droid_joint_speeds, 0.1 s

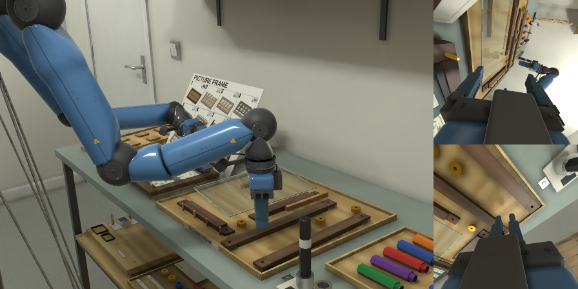R joints 36 15 96 0 -110 -1, 435 -472 935, 0 0 -100, -57 -82 0, 17. L joints -9 22 65 68 -81 -1, 552 -69 960, -2 -93 -38, -2 -38 93, 94. Torso joints 761. Base. Camera -209 -1311 1470, 51 80 -31, 83 -55 -5

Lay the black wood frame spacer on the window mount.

[0.00, -0.01, 0.03, 0.00, -0.01, 0.00, 0.82, -0.10, 0.06, -0.33, 0.06, 0.19, -0.23, 0.00, 0.000, 0.000, 0.000, 0.00]
